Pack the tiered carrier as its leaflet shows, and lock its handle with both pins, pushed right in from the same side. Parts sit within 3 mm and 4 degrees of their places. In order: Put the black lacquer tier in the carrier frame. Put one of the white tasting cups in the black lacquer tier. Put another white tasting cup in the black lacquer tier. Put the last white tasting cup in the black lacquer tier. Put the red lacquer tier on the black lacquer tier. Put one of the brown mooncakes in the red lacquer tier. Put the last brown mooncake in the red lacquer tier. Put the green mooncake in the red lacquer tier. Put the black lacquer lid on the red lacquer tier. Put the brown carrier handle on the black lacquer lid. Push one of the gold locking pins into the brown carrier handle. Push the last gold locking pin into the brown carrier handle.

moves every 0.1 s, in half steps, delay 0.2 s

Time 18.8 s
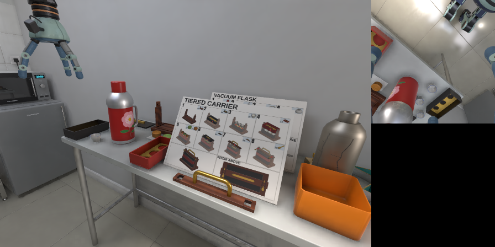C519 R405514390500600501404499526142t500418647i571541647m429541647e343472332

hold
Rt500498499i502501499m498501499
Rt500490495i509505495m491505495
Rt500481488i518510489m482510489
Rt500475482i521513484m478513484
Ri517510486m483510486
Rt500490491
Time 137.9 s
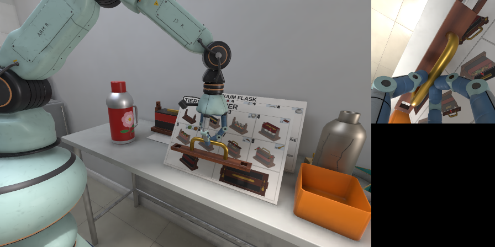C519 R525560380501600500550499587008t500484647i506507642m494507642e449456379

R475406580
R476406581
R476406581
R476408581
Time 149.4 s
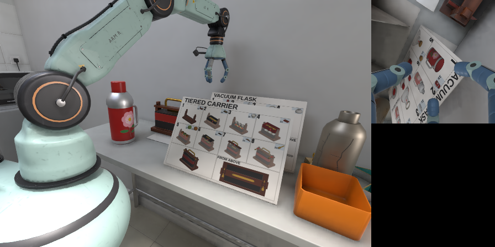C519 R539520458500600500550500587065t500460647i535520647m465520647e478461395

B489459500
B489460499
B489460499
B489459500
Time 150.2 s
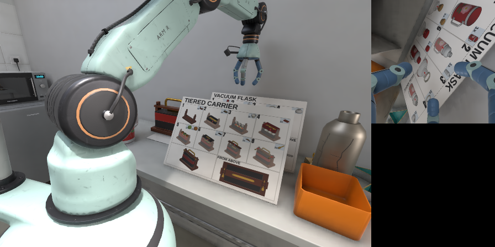C519 R571520439500600500550500587065t500460647i535520647m465520647e509461377

B489461500
B489461500
B490462500
B490463499
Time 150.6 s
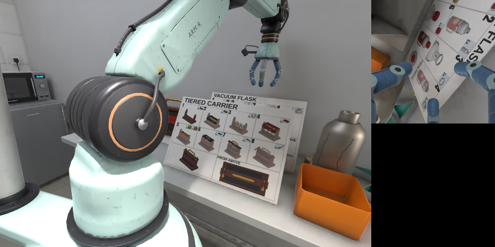C519 R586520430500600500550500587065t500460647i535520647m465520647e525461367

B490465499
B491466500
B491466500
B491468500
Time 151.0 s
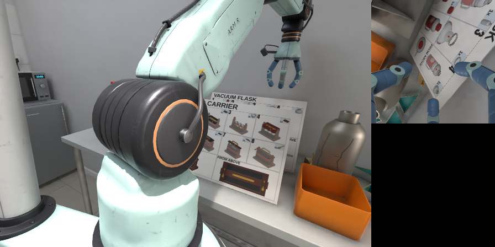C519 R600520421500600500550500587065t500460647i535520647m465520647e539461359

B491469500
B492471500
B493472500
B493475500
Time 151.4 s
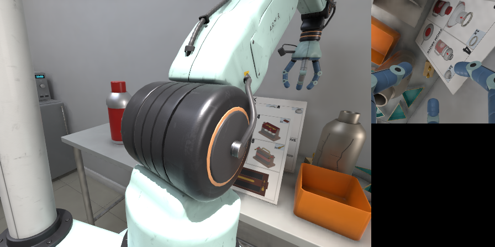C519 R612520414500600500550500587065t500460647i535520647m465520647e551461351

B493476500
B494478500
B495480500
B495483500
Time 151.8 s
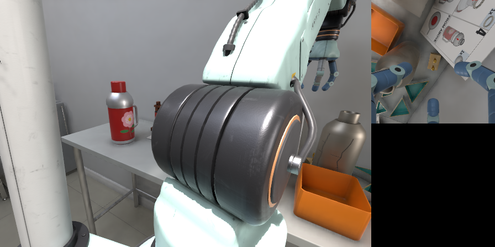C519 R622520408500600500550500587065t500460647i535520647m465520647e561461345

B496484500
B496487500
B497489500
B497491500
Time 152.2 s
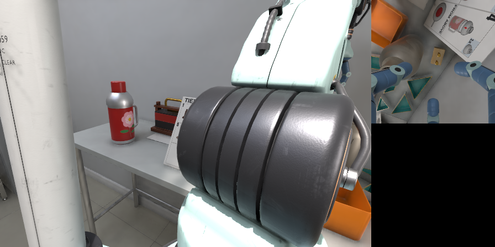C519 R629520404500600500550500587065t500460647i535520647m465520647e569461341

B498493500
B499495500
hold
hold
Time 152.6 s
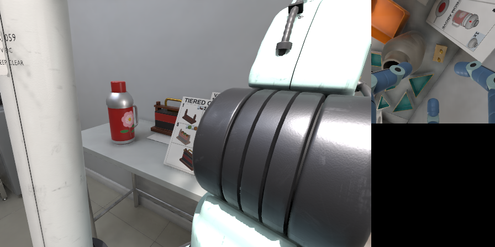C519 R632520402500600500550500587065t500460647i535520647m465520647e572461339

hold
hold
hold
hold
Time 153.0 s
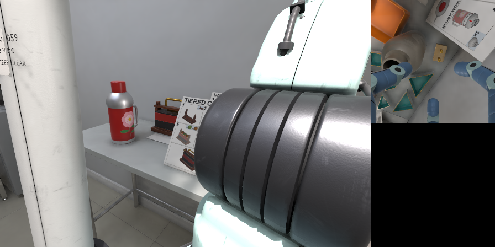C519 R632520402500600500550500587065t500460647i535520647m465520647e573461338

R520512507t500512500i489494500m511494500
R538526513502500499500
R552540518504500500500t500512500i489494500m511493500
R557544518506500499500t500502499i497498499m503498499
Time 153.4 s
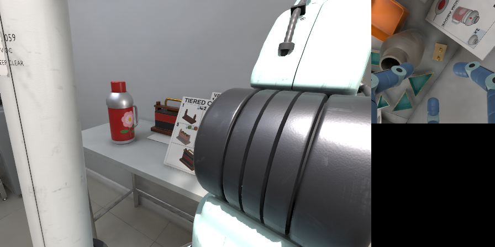C519 R635521403500600500550500587055t500465647i531518647m469518647e574463339

R553552515506500499500t500507498i491495497m509495497
R548556514506500499500t500502500i497498499m503498499
R540562513505500497500t500508498i491494497m510494497
R534568510505500497500t500502501i499499501m500500501
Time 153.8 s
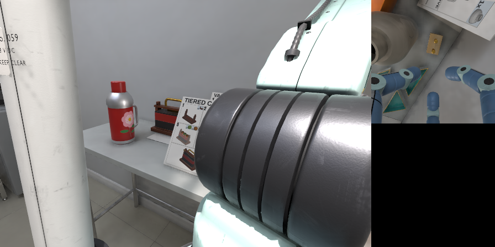C519 R646532407500600504550496587034t500474646i522513646m478512646e583475343

R523572507t500503499i496498499m504498499
R516574504t500497502i503502502m497502502
R508576502t500499501i502501501
R502574499
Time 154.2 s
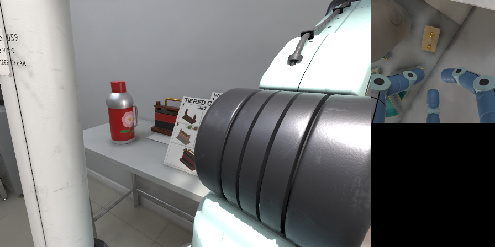C519 R652547409501600507550494586026t500478645i518510645m482510645e587483345

R499574498
R499576498
R499576498
R499574498
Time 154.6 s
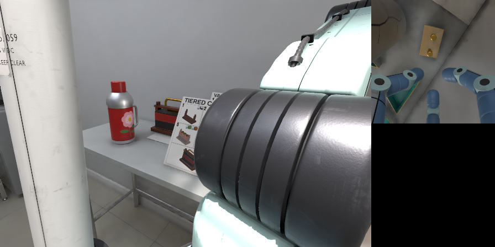C519 R653563408501600507550493586030t500477647i520511646m480512647e589486346

R499564498
R500548500
R500528500
hold
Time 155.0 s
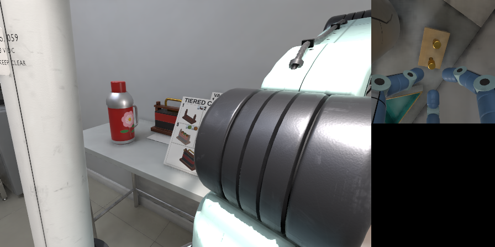C519 R653578408501600507550493586030t500477647i520511646m480512647e590491347

hold
hold
R499520498t500502499i499499499m502499499
R497538499503500501500t500505498i494497498m507496497
R498542501t500501500i499500500m502499500
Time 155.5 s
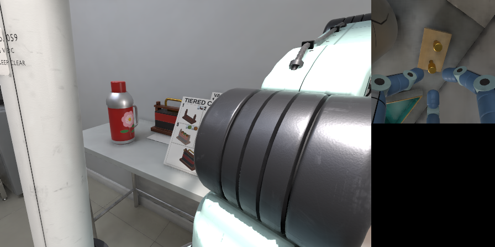C519 R653580408502600507550493586030t500477647i520511646m480512647e590492348

R500534500t500503499i496498499m504497498
R500520500t500501501i500500501m499500501
Rt500501500i499499500m502499500
Rt500500501i500500501m499501501
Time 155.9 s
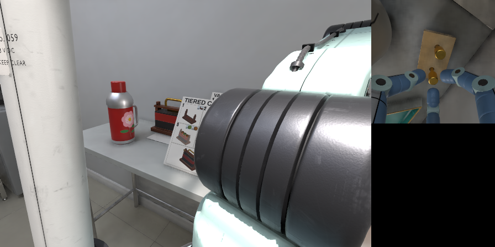C519 R653588408501600508550492586023t500480646i517510645m484509646e591495348

Rt500502499i498499499m502499499
Rt500503501i498499501m502499501
Rt500504501i497499501
Rt500503501i498499501m502499501
Rt500505500i496498500m504498500
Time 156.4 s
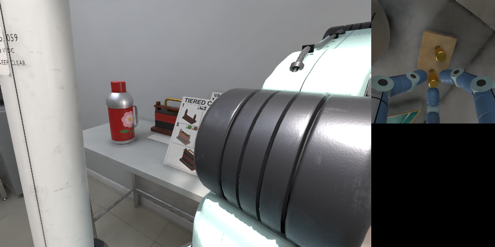C519 R653589408501600508550492586019t500482646i515509645m485509645e591495348

Rt500506500i496497500m504498500
Ri496497500m504498500
Rt500501499i498499499m502499499
Rt500504497i494496496m506496496
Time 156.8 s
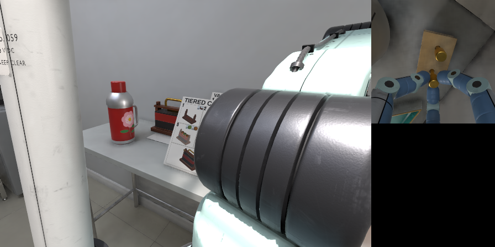C519 R653589408501600508550492586012t500487647i512507647m488507647e591495348

Rt500507496i490494494m510494494
Rt500509495i489494493m511494493
Ri490494494m510494494
hold
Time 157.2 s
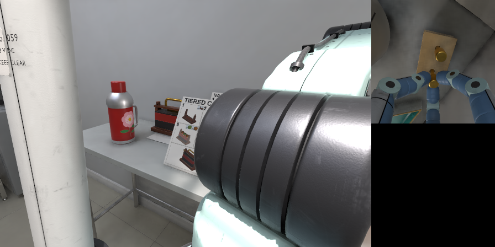C519 R653589408501600508550492586009t500488647i511507646m489506646e591495348

hold
R500486500
R500470500
R500458500
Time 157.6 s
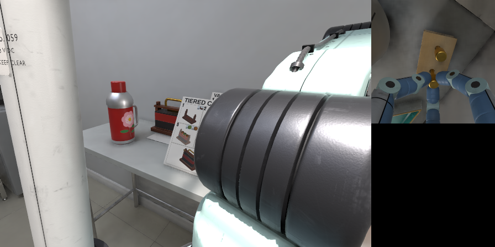C519 R653589408501600508550492586009t500488646i511507646m489506646e591495348

R500450500
R500436500
R500420500
R501416502
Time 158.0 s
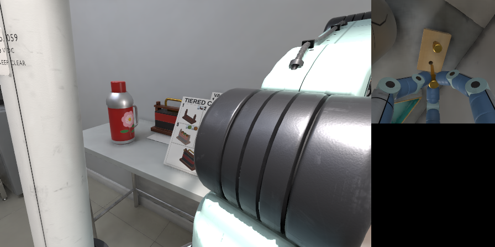C519 R653579408501600508550492586009t500488646i511507646m489506646e590491347

R501412502
R501412502
R501412502
R500412500
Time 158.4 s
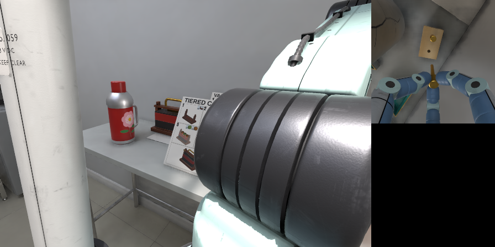C519 R653560409501600508550492586009t500488646i511507646m489506646e588485345

R496408500
R485402497
R471398494
R452400489
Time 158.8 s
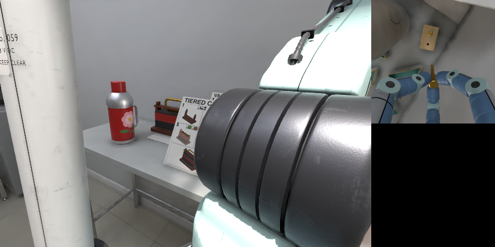C519 R652541409501600508550492586009t500488646i511506646m489506646e588482345

R434410486
R419426480
R411440478
R412456477498500501500
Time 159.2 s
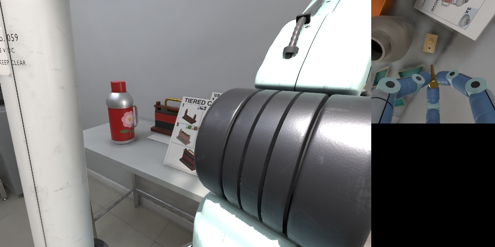C519 R641520406502600509550492586009t500488646i511506646m489506646e580470341

R429472481
R462486490
R487496498
hold
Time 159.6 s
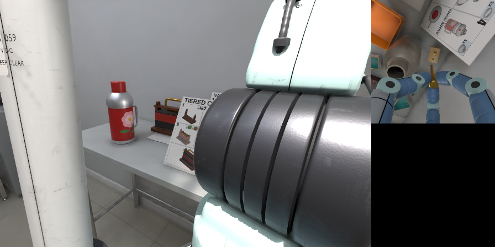C519 R624512402502600508550492586009t500488646i511506646m489506646e565453333

hold
hold
B500502500
B501505500
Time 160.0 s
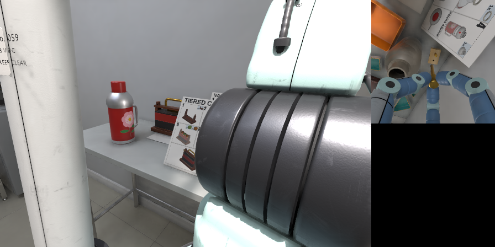C519 R623512402501600508550493586009t500488646i511506646m489506646e564452332

B503509500
B504513500
R498500501 B504516500
B504519500
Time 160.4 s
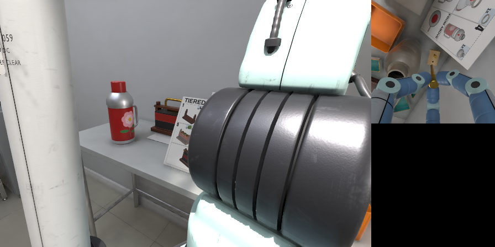C519 R621512403501600508550493586009t500488646i511506646m489506646e563452333

B505522500
B507525500
B507528500
B508531500
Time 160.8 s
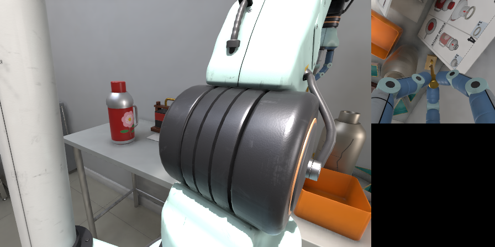C519 R612512408501600508550493586009t500488646i511506646m489506646e553452339

B508532500
B509534500
B509536500
B509537500
